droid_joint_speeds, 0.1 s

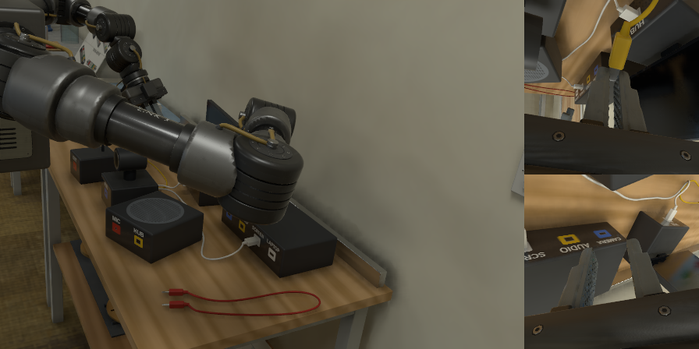R joints 72 49 -77 112 -55 0 124, 509 -152 150, 15 63 -76, -46 73 51, 31. L joints 94 54 -99 129 -48 -12 82, 481 181 192, 32 -51 -80, 94 26 21, 7. Torso joints 732. Base. Camera -44 -1066 635, 53 76 -38, 84 -53 12

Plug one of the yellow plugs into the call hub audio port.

[0.00, -0.01, 0.00, 0.00, 0.00, -0.01, 0.01, 0.72, -0.29, -0.32, 0.13, -0.13, 0.28, -0.29, 1.22, 1.00, 0.000, 0.000, 0.000, 0.00]
